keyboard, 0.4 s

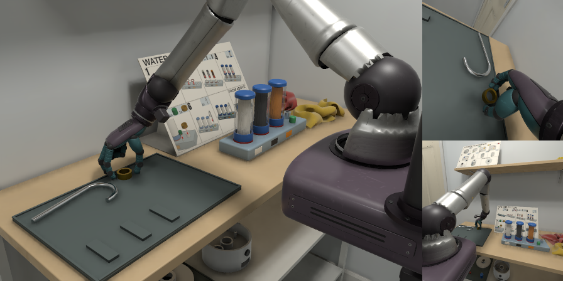R -219 460 877, 0 100 0, -94 0 -34, 47, tips 15 16 124, 24 77 126, 6 78 126, -10 40 66, -21 39 59. Base. Camera 484, 0 39 92, 100 0 0

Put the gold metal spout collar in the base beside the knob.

> x13 thumb 0 6 0 index 0 -8 0 middle 0 -7 0
